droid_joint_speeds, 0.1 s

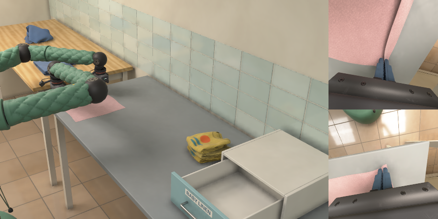R joints 98 20 -97 113 95 -83 92, 611 111 13, 0 0 -100, -1 100 0, 2. L joints 91 31 -90 86 90 -91 55, 880 108 13, 0 0 -100, -1 100 0, 2. Torso joints 460. Base. Camera -135 -1909 1020, 53 72 -45, 81 -59 1

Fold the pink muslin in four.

[0.01, 0.11, 0.11, 0.07, 0.03, 0.07, -0.03, 0.96, 0.09, -0.08, -0.03, -0.04, -0.01, -0.18, 0.03, 0.96, 0.000, 0.000, 0.000, 0.00]
